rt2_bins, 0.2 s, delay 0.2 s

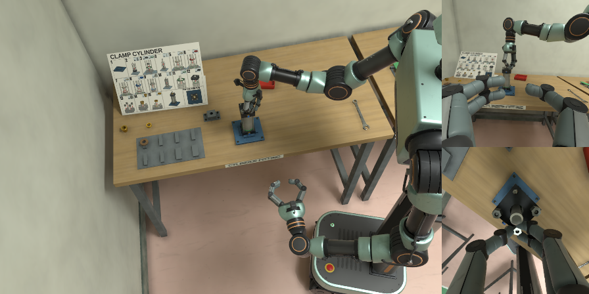R 592 -238 1041, 0 0 -100, -42 -91 0, 2, tips 0 -10 145, 12 8 146, -12 10 146. L 422 95 1080, 37 -92 11, -93 -37 0, 29, tips 0 24 129, 12 -23 131, -12 -23 131. Base. Camera 395 754 2317, 19 -52 -84, -97 -21 -9

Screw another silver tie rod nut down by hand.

0 129 127 128 128 128 64 255 128 128 128 128 128 128 128 128 128 128 128 128 128 128 128 196 128 128 128 128 128 128 128 128 128 128 128 128
